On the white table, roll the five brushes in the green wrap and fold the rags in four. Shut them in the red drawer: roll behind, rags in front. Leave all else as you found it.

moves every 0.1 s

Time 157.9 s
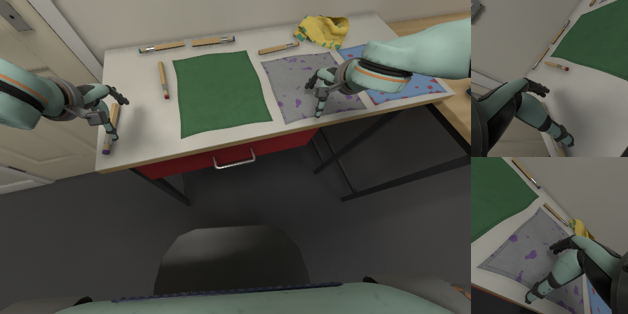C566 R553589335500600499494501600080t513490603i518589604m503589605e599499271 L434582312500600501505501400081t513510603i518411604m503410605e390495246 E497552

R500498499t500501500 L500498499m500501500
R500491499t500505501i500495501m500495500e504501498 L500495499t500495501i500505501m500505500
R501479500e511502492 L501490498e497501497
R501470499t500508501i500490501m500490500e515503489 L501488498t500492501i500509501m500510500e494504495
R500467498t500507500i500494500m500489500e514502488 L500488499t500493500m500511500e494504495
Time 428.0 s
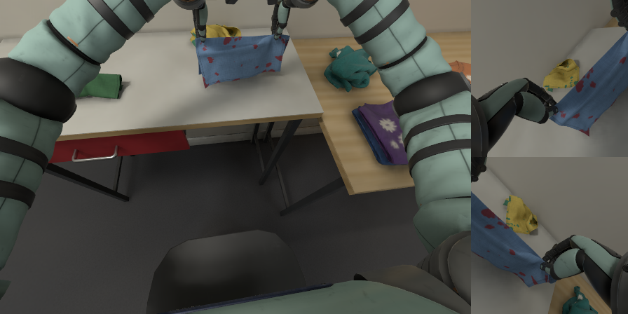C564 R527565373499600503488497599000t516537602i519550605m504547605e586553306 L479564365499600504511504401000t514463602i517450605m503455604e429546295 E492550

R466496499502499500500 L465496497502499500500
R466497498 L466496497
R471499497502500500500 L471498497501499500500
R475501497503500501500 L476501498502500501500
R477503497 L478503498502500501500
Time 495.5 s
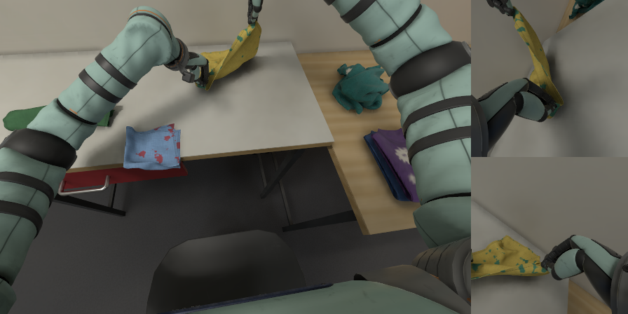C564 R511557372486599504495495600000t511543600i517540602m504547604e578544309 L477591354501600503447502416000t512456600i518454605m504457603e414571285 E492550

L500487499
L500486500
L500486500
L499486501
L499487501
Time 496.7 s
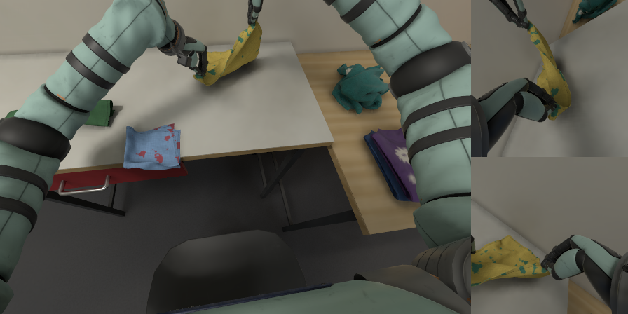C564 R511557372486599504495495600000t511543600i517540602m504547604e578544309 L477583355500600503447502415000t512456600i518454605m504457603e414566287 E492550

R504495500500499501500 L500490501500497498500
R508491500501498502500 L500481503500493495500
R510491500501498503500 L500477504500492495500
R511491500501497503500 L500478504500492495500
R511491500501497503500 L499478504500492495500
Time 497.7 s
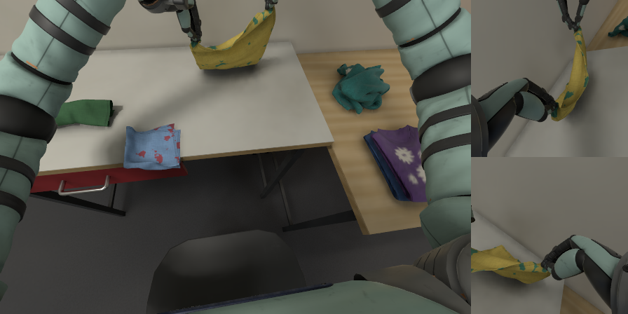C564 R521550374475597507487490599000t511543600i517540602m504547604e587544306 L477562361517598504473509404000t512456599i518454605m504457603e415555290 E492550

R509489502501498503500 L498478504501493496500
R506486502502498503500 L499476504502493496500
R506485501502498502500 L499476503503494496500
R506484500502498502500 L500477502503494496500
R506484500502498503500 L501477502503494496500
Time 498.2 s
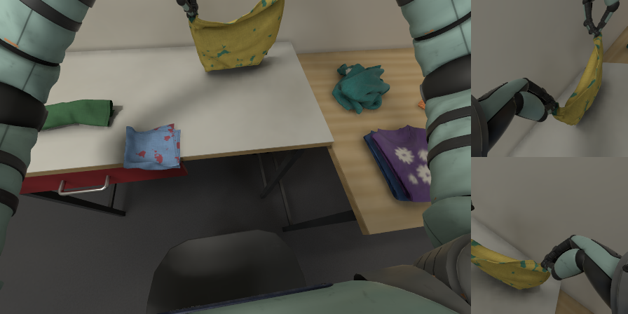C564 R525543376470595508484486598000t511543600i517540602m504547604e590543305 L477550364524597510485514402000t512456599i518454605m504457603e416549292 E492550

R506485500502498503500 L501476502502494496500
R506485500502498502500 L499476502502494496500
R506484500502497502500 L498476502503494496500
R506485500502497503500 L499477503503494496500
R505486500502498503500 L501477503503494496500
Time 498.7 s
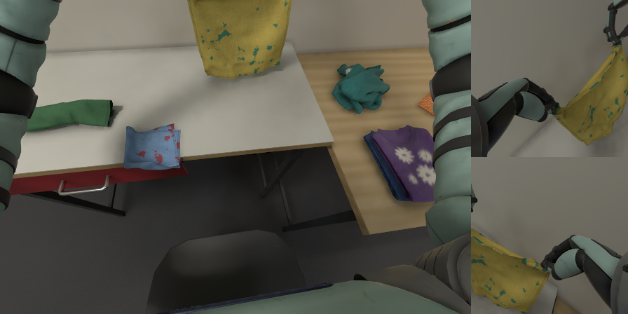C564 R528535377465593510480482596000t511543600i517540602m504547604e591541304 L477538366529594517498519402000t512456599i518454605m504457603e418543293 E492550

R505486501502498503500 L502476502503495496500
R505485501502498502500 L501478502502495496500
R503490500501499501500 L500486501501496497500
hold
L499498498501500500500
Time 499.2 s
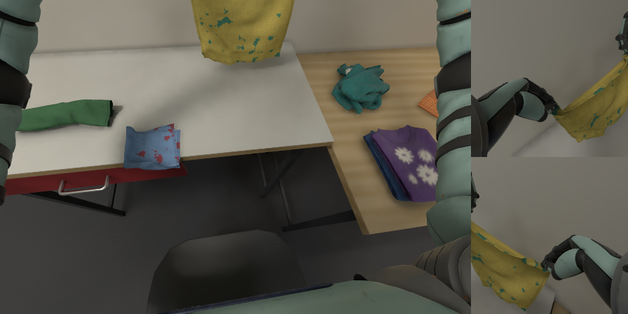C564 R530531378462592511478480595000t511543600i517540602m504547604e591540304 L478531368533592521505521402000t512456599i518454605m504457603e420538293 E492550

hold
hold
hold
hold
hold
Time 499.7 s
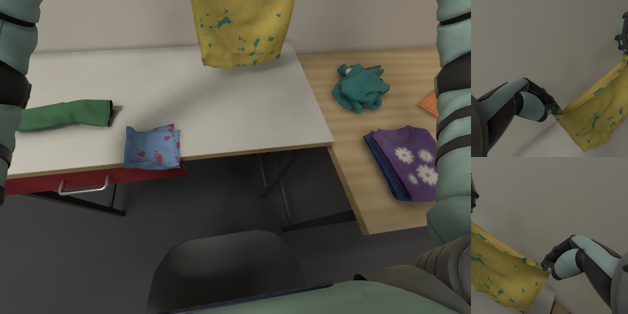C564 R530531377462592511478480595000t511543600i517540602m504547604e592540304 L478531368532592522504521402000t512456599i518454605m504457603e420539293 E492550

R499498499
hold
hold
hold
hold
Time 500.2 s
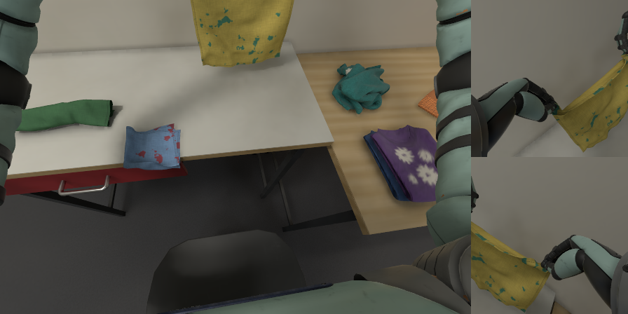C564 R530531378462592511478480595000t511543600i517540602m504547604e591540304 L478531368533592522504521402000t512456599i518454605m504457603e420539293 E492550

hold
hold
hold
hold
hold
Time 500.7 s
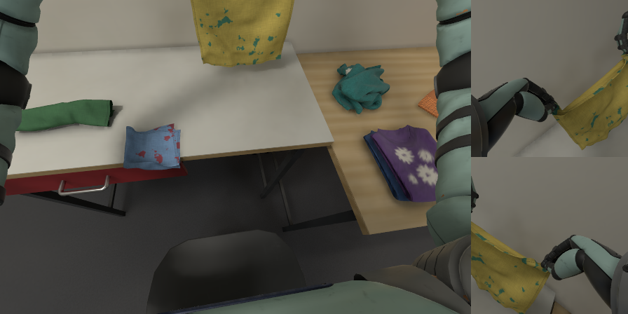C564 R530531378462592511478480595000t511543600i517540602m504547604e591540304 L478531368533592522504521402000t512456599i518454605m504457603e420539293 E492550

hold
hold
hold
hold
hold
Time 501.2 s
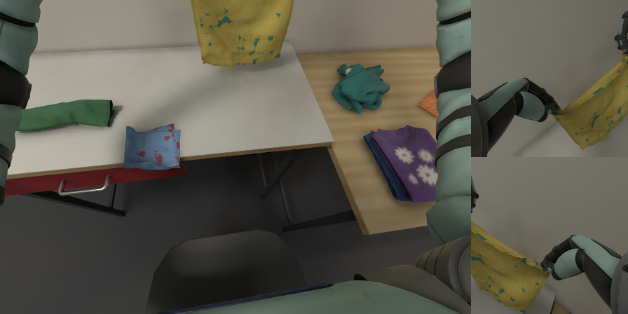C564 R530531378462592511478480595000t511543600i517540602m504547604e591540304 L478531368533592522504521402000t512456599i518454605m504457603e420539293 E492550

hold
hold
hold
R500501500500502500500 L499501501500498500500
R501503502501503499500 L498503503500496501500
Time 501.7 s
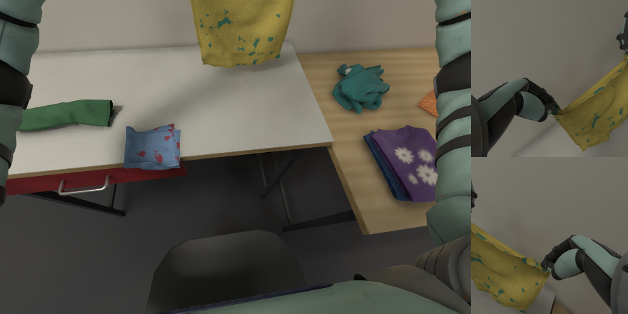C564 R530532378463592512480480596000t511543600i517540602m504547604e591540304 L478532368532592522506521402000t512456599i518454605m504457603e420539293 E492550

R501503503501504498500 L496504504500496502500
R501503503500504498500 L496505504500496502500
R501503504500504498500 L496505504500496501500
R502504502501504499500 L496505501500496501500
R503508492 L498508490501497501500e497512499
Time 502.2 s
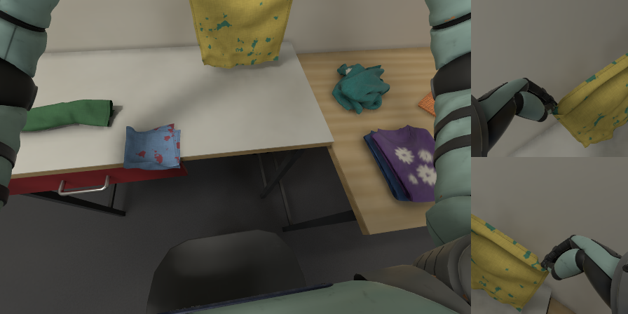C564 R531535380466593515486479597000t511543600i517540602m504547604e591541304 L476535370528593524513521403000t512456599i518454605m503457603e421539293 E492550

R504511480502501500500 L500511479502499501500
R504511474503500500500 L501512473502500501500
R504511472 L501513471502500500500
R504511472 L501512472501500500500
R504511473 L501510474
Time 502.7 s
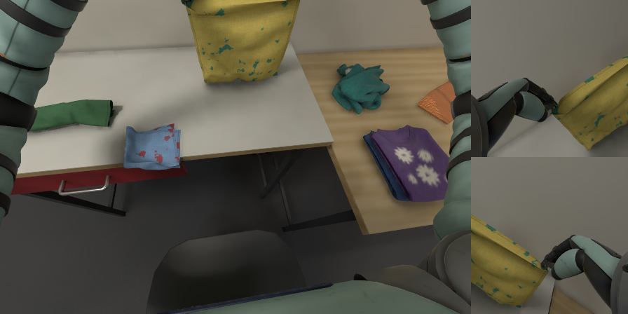C564 R533542367466592519487476596000t511543600i517540602m504547604e602546298 L478543357527592528513525404000t512456599i518454605m503456603e414548291 E492550

R504511474 L502509474
R504512472 L502510472
R503518464500500500500 L503517465
R502524457 L503524459
R503521462 L503523464
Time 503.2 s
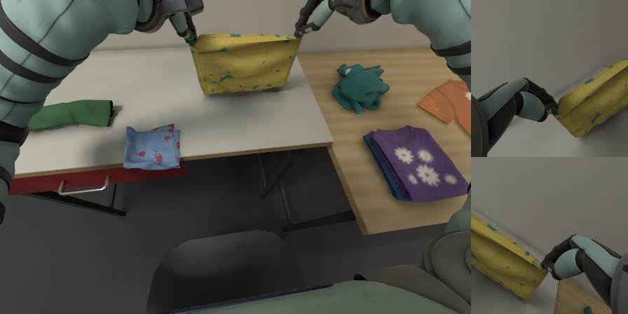C564 R535553349466592519487475596000t511543600i517540602m504547604e614548287 L480553339527592528513525404000t512456599i518454605m503456603e407553287 E492550

R503517472 L503519472
R503516476 L503517477
R503516476 L503516478
R503514477498500499500 L502514478498500500500
R502513479497500499500 L501514478
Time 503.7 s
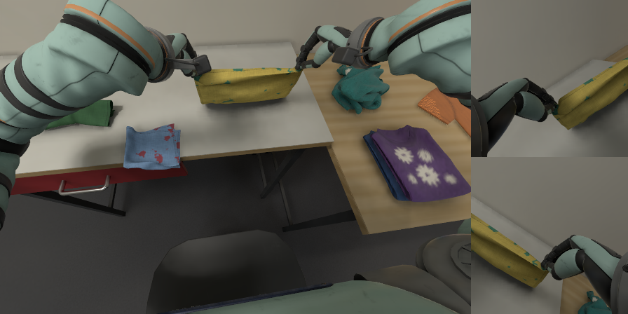C564 R537562336466592518487477596000t511543600i517540602m504547604e621548278 L482562327527592527513524404000t512456599i518454605m503456603e404558285 E492550

R502514480 L501513479498500500500
R503514481498499499500 L501512481497500500500
R502508488498499499500 L500506488
L500501495
hold
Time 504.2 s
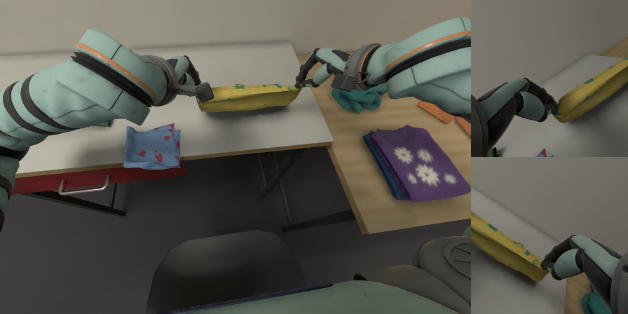C564 R538567331467593515486479597000t511543600i517540602m504547604e624547273 L482567321527593524513521403000t512456599i518454605m503456603e403559284 E492550

R500498499
hold
hold
R500499506496500500500 L497500507496500499500
R499501515493500499500 L496501516492500499500
R499501519491500498500 L496502520491500499500i498521489e505505502
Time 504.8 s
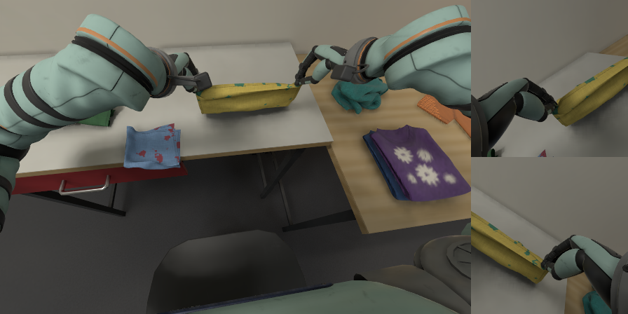C564 R538568334467594510486485598000t511543600i517540602m504547604e622548276 L482568325528594518513515402000t512456599i518454605m503456603e403559284 E492550

R499500520491500498500 L497502521492500499500
R498500520491501499500 L497501520491500499500
R498501520492501499500 L497500518491500499500t504479487
R499504518492500499500 L496505516492500499500
R499508516492500499500 L496509516493500498500m501508496
